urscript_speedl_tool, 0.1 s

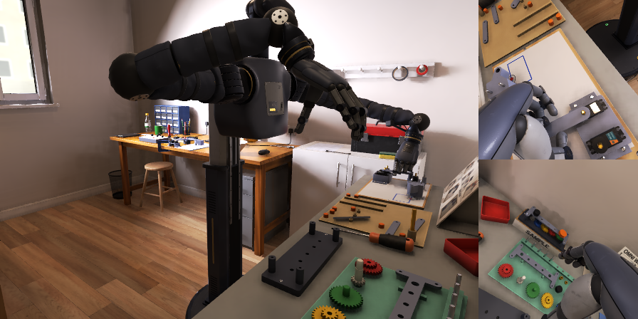R 171 74 574, 0 100 0, 81 0 -59, 96, tips 15 -12 123, 21 106 124, 4 106 125, -13 107 122, -28 104 102. L 651 331 1192, 1 93 37, 57 -31 76, 15, tips 18 -26 107, 17 -68 108, 6 -43 73, -10 -40 62, -21 -39 57. Base. Camera 388, 0 22 97, 100 0 0

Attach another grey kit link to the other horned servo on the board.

speedl(in_tool([0.000, 0.000, 0.000, 0.00, 0.00, 0.00]), a=5) # right
rq_move(0) # right
set_thumb([0.000, 0.000, 0.000]) # right
set_index([0.000, 0.000, 0.000]) # right
set_middle([0.000, 0.000, 0.000]) # right
set_ring([0.000, 0.000, 0.000]) # right
set_little([0.000, 0.000, 0.000]) # right
speedl(in_tool([0.001, -0.003, -0.055, 0.03, -0.01, -0.09]), a=5) # left
rq_move(215) # left
set_thumb([0.000, 0.000, 0.000]) # left
set_index([0.000, 0.000, 0.000]) # left
set_middle([0.000, 0.000, 0.000]) # left
set_ring([0.000, 0.000, 0.000]) # left
set_little([0.000, 0.000, 0.000]) # left
set_base([0.000, 0.000, 0.00])
